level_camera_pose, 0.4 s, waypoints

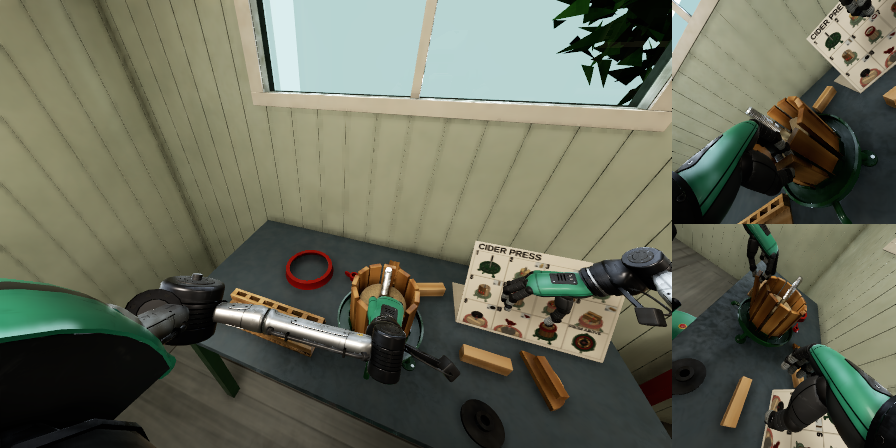R 466 498 324, 0 100 0, -86 0 51, 65, tips 15 6 124, 21 87 126, 4 87 126, -13 87 122, -27 89 109. L 119 528 307, -4 97 25, -35 22 -91, 9, tips 14 -34 124, 24 -57 125, 5 -57 125, -10 -43 56, -22 -41 51. Base. Camera 770, 0 58 81, 100 0 0
R616625331500600500414500551065t500500500i500500500m500500500r500500500l500500500 L530632327496597525465522409009t500500500i500500500m500500500r500500500l500500500 B500500500

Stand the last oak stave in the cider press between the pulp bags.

Rr500501500 L529633328498598521466519408000t502480493i498510496m500510496r501501501l501500500
